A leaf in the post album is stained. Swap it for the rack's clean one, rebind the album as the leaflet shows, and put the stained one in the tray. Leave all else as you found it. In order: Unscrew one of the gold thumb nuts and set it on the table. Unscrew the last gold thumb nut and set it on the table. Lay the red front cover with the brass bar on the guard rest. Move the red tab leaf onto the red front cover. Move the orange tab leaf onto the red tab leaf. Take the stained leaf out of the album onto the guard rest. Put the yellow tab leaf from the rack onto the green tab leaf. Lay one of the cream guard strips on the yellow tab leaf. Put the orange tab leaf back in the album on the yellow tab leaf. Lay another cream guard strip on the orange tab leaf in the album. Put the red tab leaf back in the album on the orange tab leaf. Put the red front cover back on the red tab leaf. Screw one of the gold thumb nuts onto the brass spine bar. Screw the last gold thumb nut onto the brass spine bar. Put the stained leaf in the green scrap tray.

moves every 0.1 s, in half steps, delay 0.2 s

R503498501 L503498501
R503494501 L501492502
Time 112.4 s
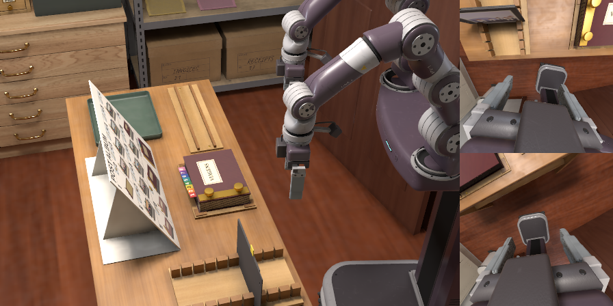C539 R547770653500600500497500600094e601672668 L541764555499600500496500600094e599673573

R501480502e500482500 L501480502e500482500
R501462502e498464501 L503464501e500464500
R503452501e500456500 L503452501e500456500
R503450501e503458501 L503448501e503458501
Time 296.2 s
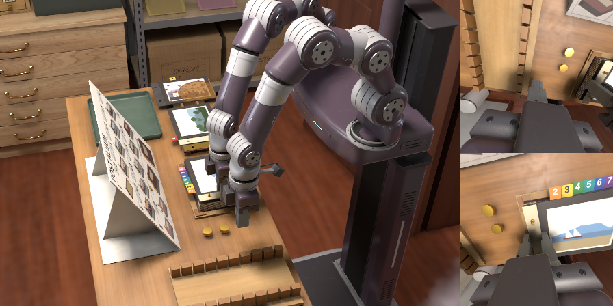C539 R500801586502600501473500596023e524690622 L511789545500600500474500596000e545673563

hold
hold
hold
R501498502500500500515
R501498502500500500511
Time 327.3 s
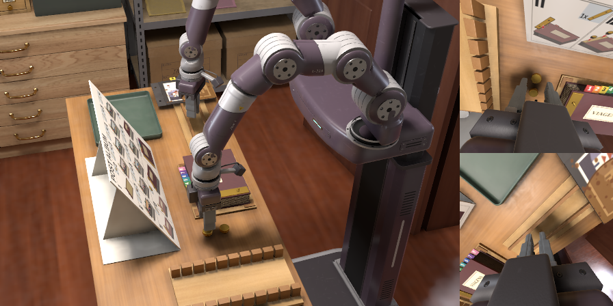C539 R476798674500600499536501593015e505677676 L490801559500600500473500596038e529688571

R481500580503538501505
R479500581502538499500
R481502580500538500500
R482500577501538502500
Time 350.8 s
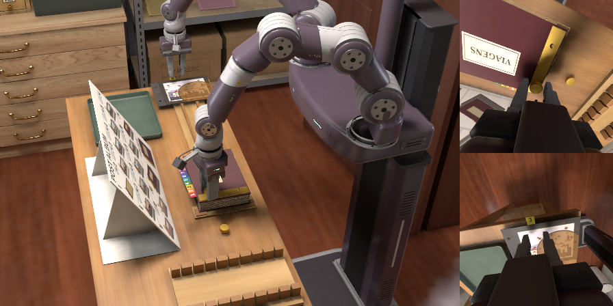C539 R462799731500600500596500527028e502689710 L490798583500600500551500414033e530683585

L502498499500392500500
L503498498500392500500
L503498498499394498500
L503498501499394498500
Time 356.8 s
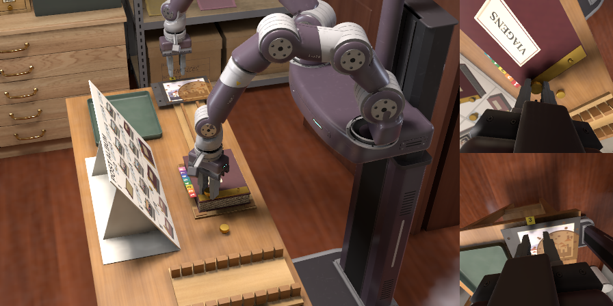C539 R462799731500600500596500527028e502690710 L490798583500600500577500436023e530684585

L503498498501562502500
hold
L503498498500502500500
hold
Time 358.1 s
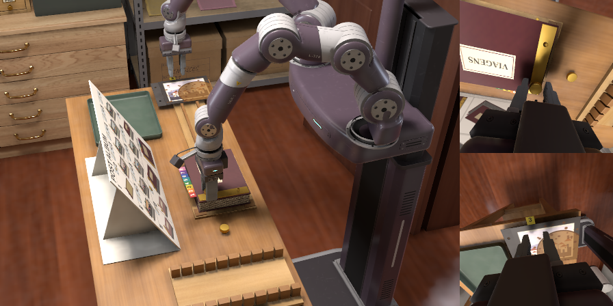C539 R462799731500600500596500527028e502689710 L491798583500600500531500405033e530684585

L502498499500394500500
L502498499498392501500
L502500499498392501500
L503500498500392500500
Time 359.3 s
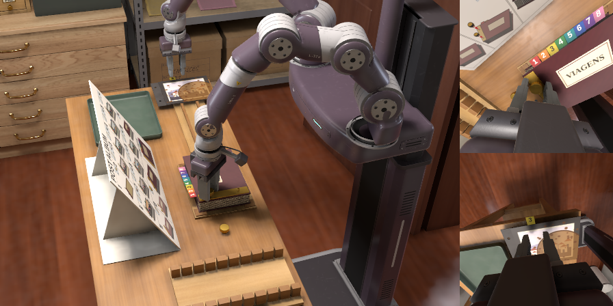C539 R462799731500600500596500527028e502689710 L490798583500600500541500591033e530684585

L503500501500394500500
L502498499500392500500
L503498498500392500500
L503498498500392500500
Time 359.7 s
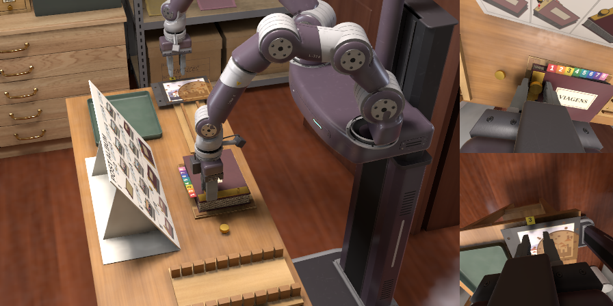C539 R462799731500600500596500527028e502689710 L490798583500600500470500595033e530684585

L502498499500394500500
L502498499500394500500
L502498499500394500500
L502498499498392501500
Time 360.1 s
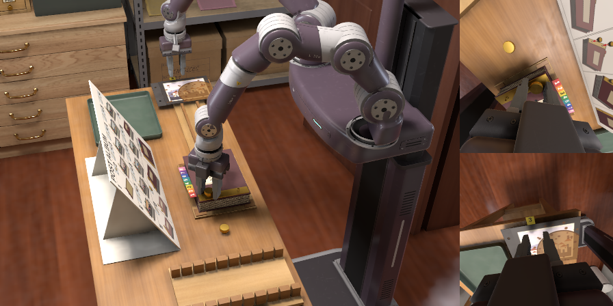C539 R462799731500600500596500527028e502689710 L490798583500600500405500532033e530684585

L503500498498392501500
L503500498500394500500
L502498499500394500500
L502498499500394500500
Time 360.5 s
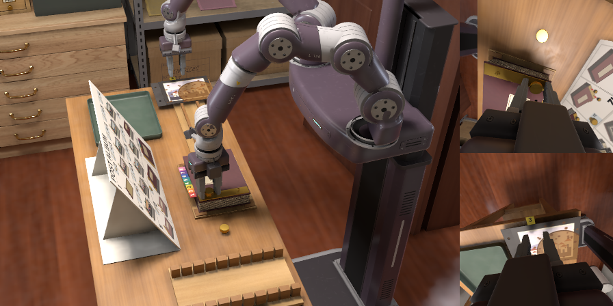C539 R462799731500600500596500527028e502689710 L490798583500600500408500460033e530684585

L502498499500400500500
L502498499498440501500
L502498499498480501500
L504498500
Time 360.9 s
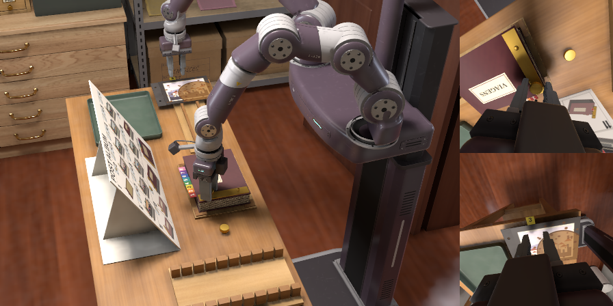C539 R462799731500600500596500527028e502689710 L490798583500600501474500403033e530684585

L504498500500500500492
hold
L502500499500500500492
hold
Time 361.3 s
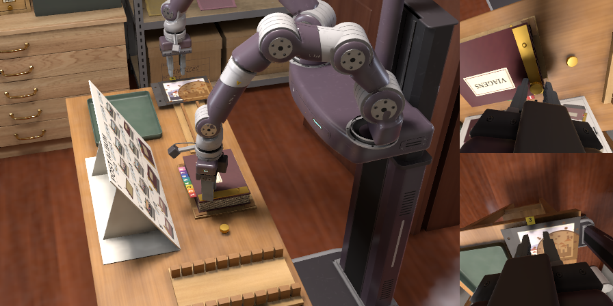C539 R462799731500600500596500527028e502689710 L491798583500600500484500401026e530684586

L502500499500508500500
L502500499500544500500
L502500499500582500492
L502500499502600499500
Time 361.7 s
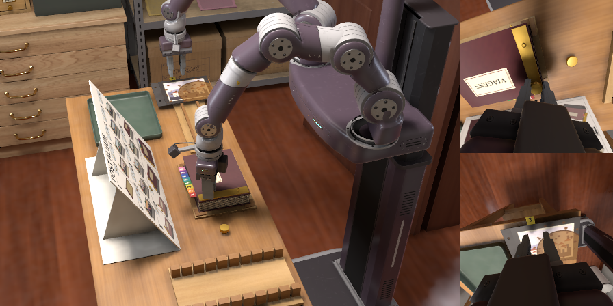C539 R462799731500600500596500527028e502690710 L491798583500600500481500402024e530684585

L502500499502600499500
L502500499502600499500
L502500499502602499500
L502500499502602499500
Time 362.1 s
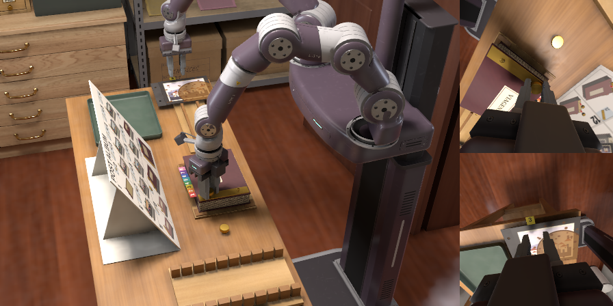C539 R462799731500600500596500527028e502690710 L490798583500600500429500430023e530684586

L502500499502602499500
L503500501502602499500
L504500500502600499500
L504500500502602499500
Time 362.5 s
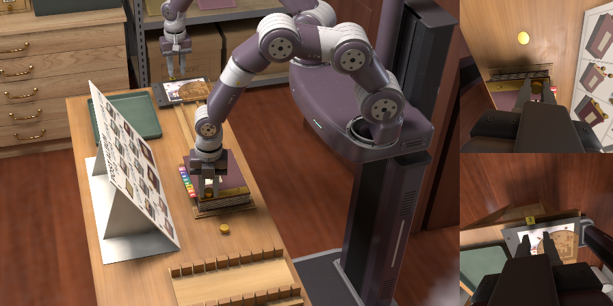C539 R462799731500600500596500527028e502690710 L490798583500600499401500511023e530684586

L504500500502602499500
L504500500502602499500
L504500500502600499500
L504500500502600499500
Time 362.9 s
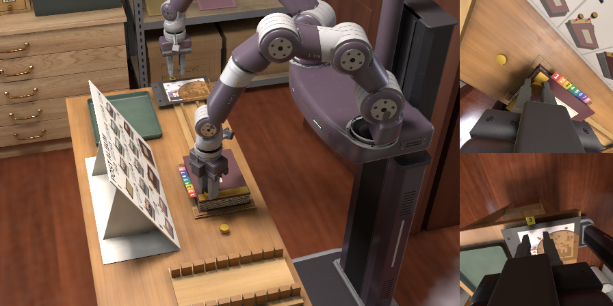C539 R462799731500600500596500527028e502690710 L490798583499600500437500578023e530684585

L503500498500600500500
L503500498500602500500
L503500498502602499500
L503500498502602499500
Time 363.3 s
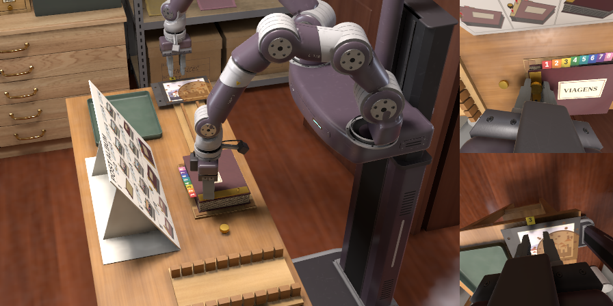C539 R462799731500600500596500527028e502689710 L490798583500600500510500600023e530684585

L503500498500602500500
L503498498500602500500
L503500498500602500500
L503500498500600500500
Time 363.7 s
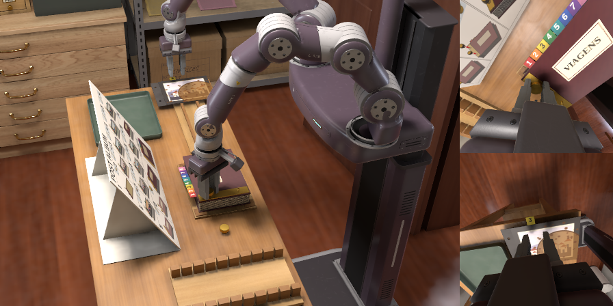C539 R462799731500600500596500527028e502689710 L490798583500600500578500563023e530684585

L503498498502600499500
L503498498502602499500
L503500498500604500500
L503500498500604500500
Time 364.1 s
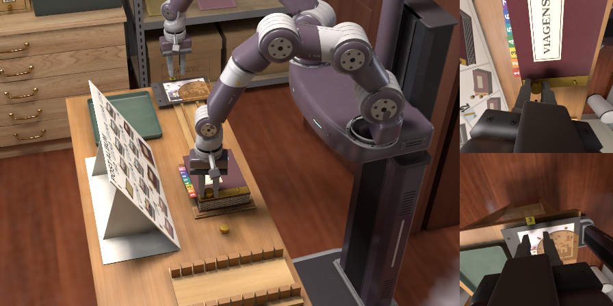C539 R462799731500600500596500527028e502689710 L490798583500600500600500500024e530684585

L504498500500596500500
L503498498501560502500
hold
L502496499500504500500
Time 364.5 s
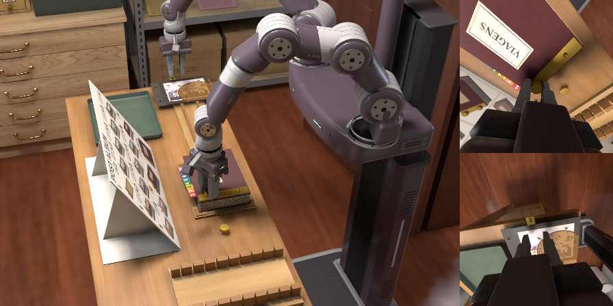C539 R462799731500600500596500527028e502689710 L490798583500600500565500424024e530684586

L502494499
L502492499
hold
hold
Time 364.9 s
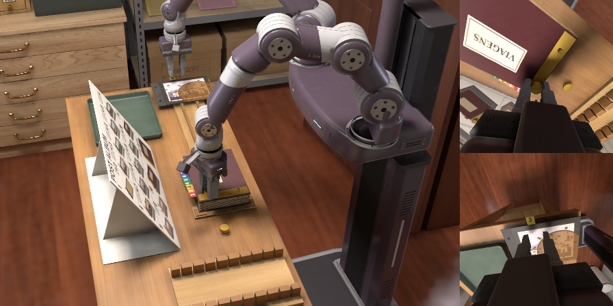C539 R462799731500600500596500527028e502689710 L490798583500600500559500419023e530684585

hold
L503496498502502499515
hold
hold
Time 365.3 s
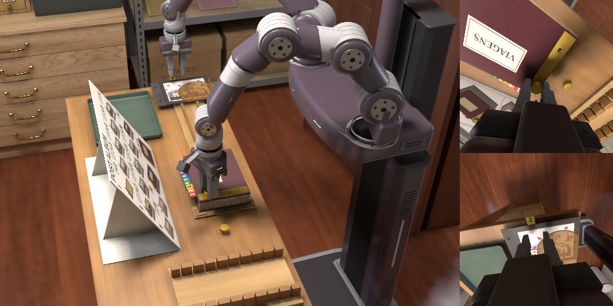C539 R462799731500600500596500527028e502689710 L490798583500600500559500419023e530684586

hold
hold
hold
L503496498500492500500
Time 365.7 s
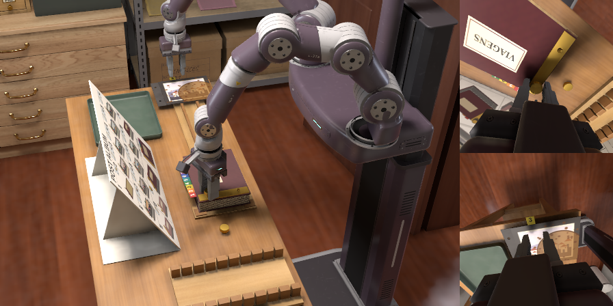C539 R462799731500600500596500527028e502689710 L490798583500600500558500419038e530684585

L502488499500456500500
L502480499500416500500
L503476498498400501500
L503474498498398501500
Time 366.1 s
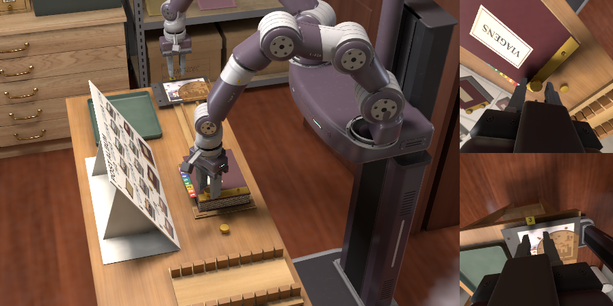C539 R462799731500600500596500527028e502689710 L490796583500600500576500435038e531683585

L507484492500398500500
L510494478500398500500
L518500462500398500500
L525504451500398500500
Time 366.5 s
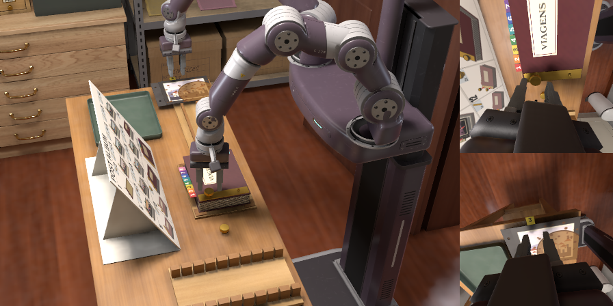C539 R462799731500600500596500527028e502689710 L491792582499600500600501508038e533679585

L529514446499396498500
L528524447499398498500
L523530452500398500500
L521532460500398500500
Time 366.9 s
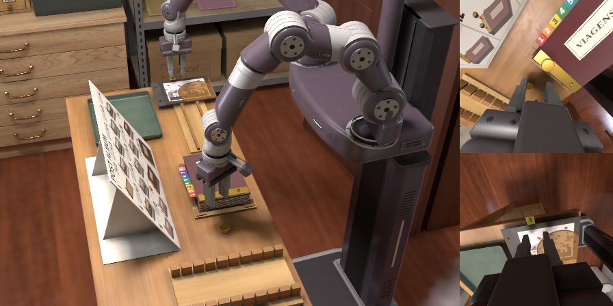C539 R462799731500600500596500527028e502689710 L496795571500600500563500578038e534679579

L517526469498398501500
L511516480498404501500
L508508491500440500500
hold
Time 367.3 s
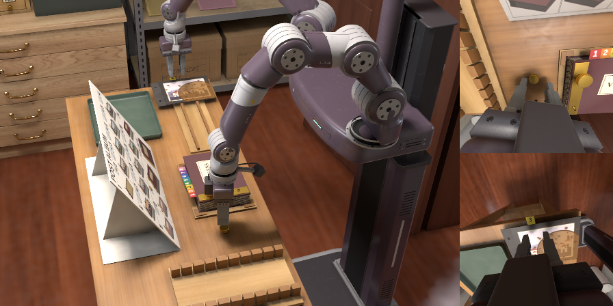C539 R462799731500600500596500527028e502690710 L500801563500600500490500599038e534683573

L503498498
hold
L502500499500500500503
L502510499
L503520498500500500496
